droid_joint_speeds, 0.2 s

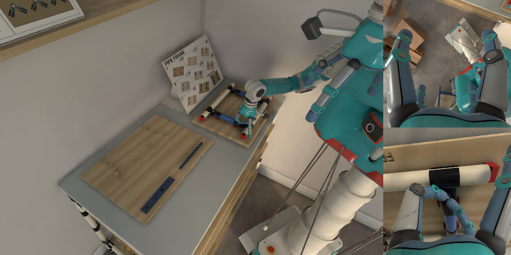R joints -32 33 19 132 38 -101 21, 168 -479 848, 3 -6 -100, 93 -36 5, 4, tips 0 -9 111, 96 0 108, 0 8 110, -96 0 109. L joints 132 19 -76 41 -57 115 -31, 417 -17 1391, 0 0 -100, 0 -100 0, 126, tips 0 73 123, 73 0 123, 0 -73 123, -73 0 123. Torso joints 524. Base. Camera 770 129 1616, -33 -64 -70, -89 45 0

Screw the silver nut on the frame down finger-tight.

[0.00, 0.00, 0.00, 0.00, 0.00, 0.00, 0.00, 0.92, 0.000, -0.010, 0.001, 0.000, 0.000, 0.000, 0.000, 0.013, 0.002, 0.000, 0.000, 0.000, 0.00, 0.00, 0.00, -0.01, 0.00, 0.00, 0.00, 0.00, 0.000, 0.000, 0.000, 0.000, 0.000, 0.000, 0.000, 0.000, 0.000, 0.000, 0.000, 0.000, 0.000, 0.000, 0.000, 0.00]
